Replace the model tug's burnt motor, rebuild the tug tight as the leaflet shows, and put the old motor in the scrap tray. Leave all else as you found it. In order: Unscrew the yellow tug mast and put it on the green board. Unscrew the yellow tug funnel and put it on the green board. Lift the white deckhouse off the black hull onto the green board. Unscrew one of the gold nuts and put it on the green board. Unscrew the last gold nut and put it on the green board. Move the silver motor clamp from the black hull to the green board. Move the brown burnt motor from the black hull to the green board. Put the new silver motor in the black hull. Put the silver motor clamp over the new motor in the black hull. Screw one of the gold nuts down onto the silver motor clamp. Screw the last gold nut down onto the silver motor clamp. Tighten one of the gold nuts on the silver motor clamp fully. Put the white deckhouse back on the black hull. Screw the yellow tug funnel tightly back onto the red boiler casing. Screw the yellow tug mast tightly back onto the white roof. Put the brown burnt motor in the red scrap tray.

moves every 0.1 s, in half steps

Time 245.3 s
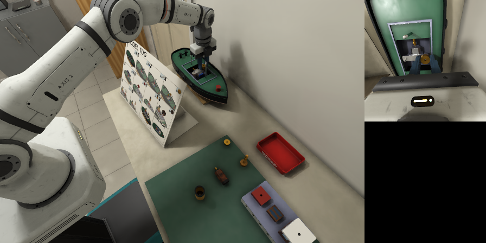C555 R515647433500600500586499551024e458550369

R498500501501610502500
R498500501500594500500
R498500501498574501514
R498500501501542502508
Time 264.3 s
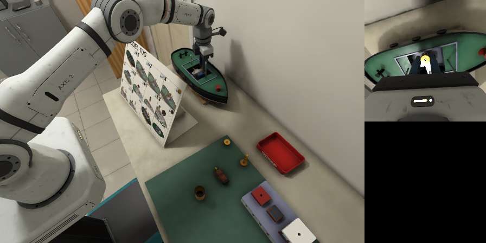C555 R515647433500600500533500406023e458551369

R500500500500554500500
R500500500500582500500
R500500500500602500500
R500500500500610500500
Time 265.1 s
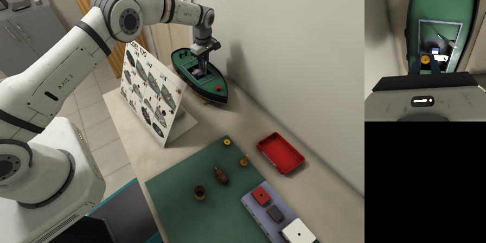C555 R515647433500600501423500437023e458550368

R499500498498612501500
R499500498498612501500
R499500498499612503500
R499500498499612503500
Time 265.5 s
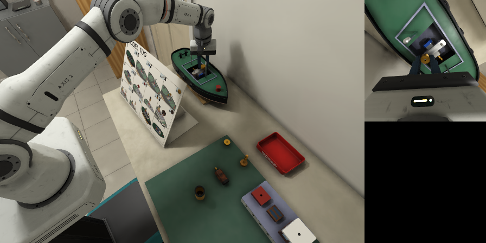C555 R515647433500600500402500521023e458550369

R497500499501612502500
R497500499500612500500
R497500499498612501500
R497500499499612503500
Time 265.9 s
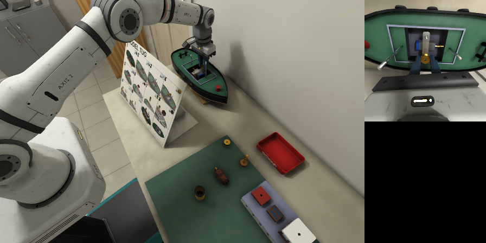C555 R515647433500600500447500585023e458550369

R497500499501612502500
R497500499500612500500
R497500499500612500500
R497500499501612502500
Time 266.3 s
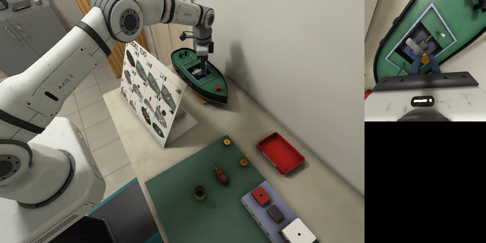C555 R515647433500600500524500597023e458550369

R497500499501612502500
R497500499500612500500
R498500501498612501500
R498500501498612501500
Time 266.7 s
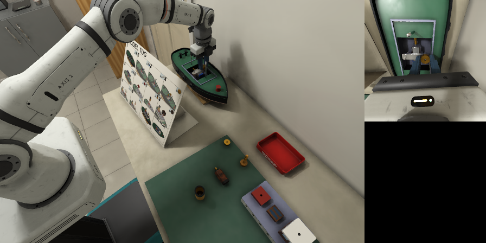C555 R515647433501600500580499559023e458551369

R498500501501608502500
R498500501501594502500
R498500501500574500514
R498500501500542500509
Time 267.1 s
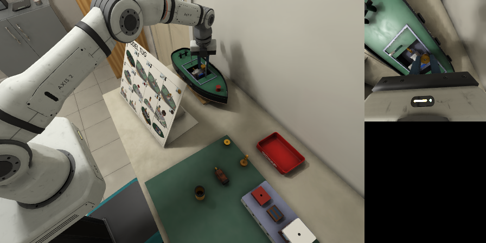C555 R515647433500600500599500487023e458550369

R498500501500516500500
hold
hold
hold
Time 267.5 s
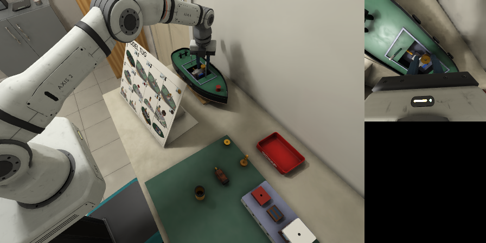C555 R515647433500600500598500480032e458550369

R500498500500474500500
R499498498500444500500
R499498498500416500500
R500500500500398500500
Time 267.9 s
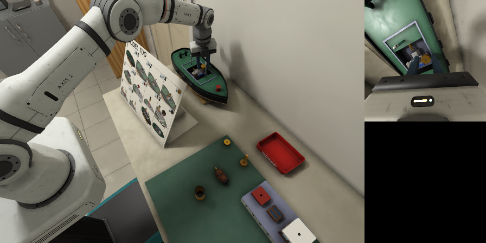C555 R514647433500600500597500523032e458550369

R500500500500390500500
R500500500500388500500
R500498500500388500500
R500498500500388500500
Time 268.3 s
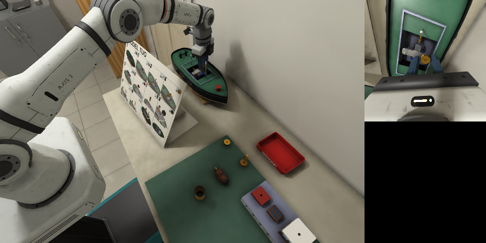C555 R515647433500600500551500586032e458550369

R499500498500388500500
R499500498500388500500
R500500500500388500500
R500498500500388500500
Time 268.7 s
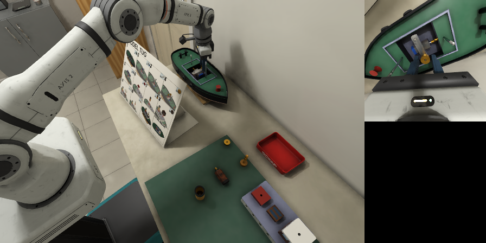C555 R515647433500600500474500597032e458550369

R500500500500388500500
R500498500500388500500
R500500500500388500500
R500500500500388500500
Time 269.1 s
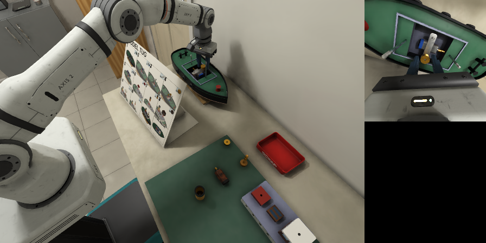C555 R515647433500600500413500549032e458551369

R499500498500390500500
R499498498500390500500
R500498500502388499500
R500500500502388499500
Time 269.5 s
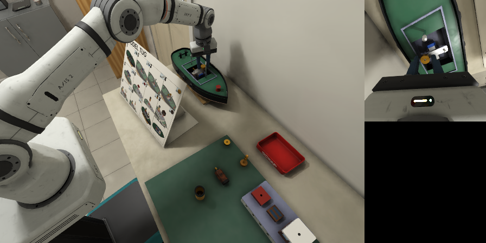C555 R515647433500600500402500482032e458550368

R500500500500388500500
R500500500500388500500
R498500501500388500500
R499498498500388500500
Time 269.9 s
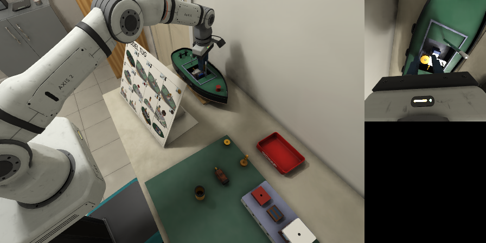C555 R515647433500600500453500412032e458551369

R500498500500388500500
R500500500502392499500
R500500500502406499500
R500498500502426499500
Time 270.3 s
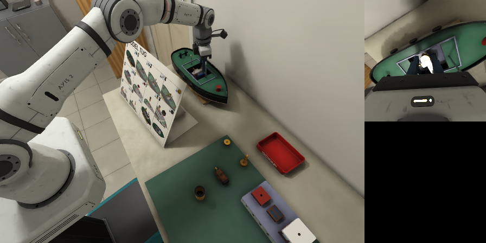C555 R515647433500600500522500403032e458551369

R500498500500458500500
R500500500500484500500
hold
R499500498500500500484
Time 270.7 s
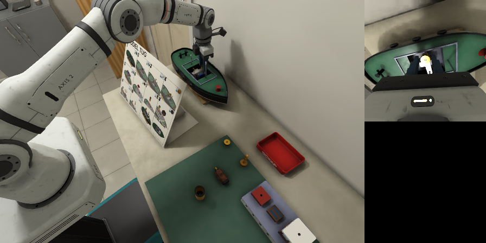C555 R515647433500600500535500406032e458551369

hold
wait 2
R500498500
hold
R500498500500506500500
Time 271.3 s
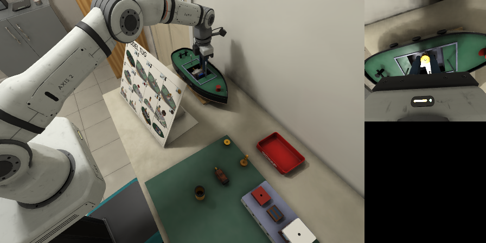C555 R515647433500600500534500406023e458551369

R500498500500528500490
R500498500500554500500
R500498500500582500500
R500498500500602500500
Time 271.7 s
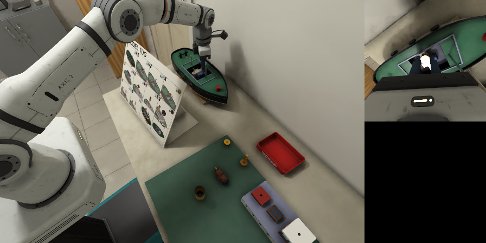C555 R515647433500600500500500400023e458551368

R500498500498612501500
R499498498498612501500
R499498498500612500500
R499498498500614500500
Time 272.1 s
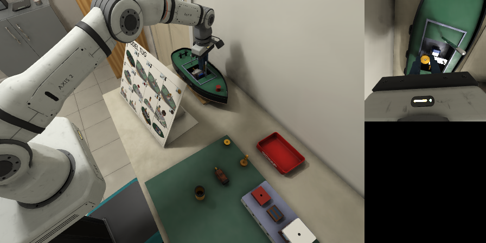C555 R515647433500600500429500430023e458550368

R499498498498614501500
R499498498498614501500
R499498498498614501500
R499498498500614500500
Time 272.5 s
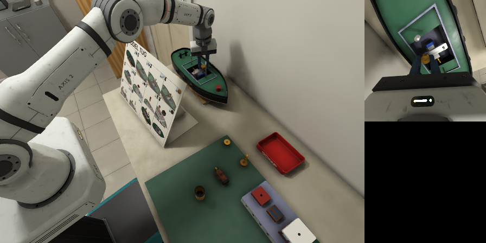C555 R515647433500600500400500504023e458551369

R499498498500612500500
R499498498500612500500
R497498499501614502500
R497498499501614502500
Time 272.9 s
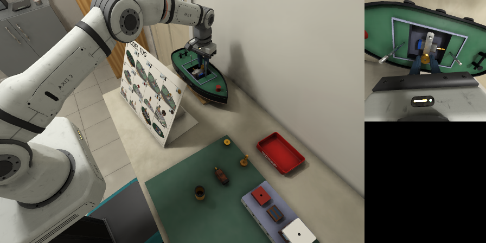C555 R515647433500600500433500575023e458550369

R497498499501614502500
R500498500498612501500
R500498500498612501500
R500498500500610500500
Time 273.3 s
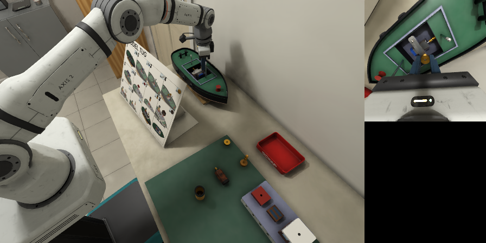C555 R515647433500600500507500600022e458551369

R497498499500596500500
R497498499500576500500
R497498499500544500500
hold
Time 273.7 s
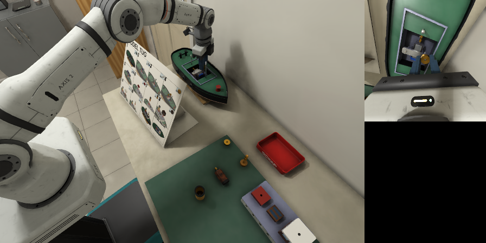C555 R515647433500600500557500582022e458550369

hold
hold
R499498498500498500518
hold
hold
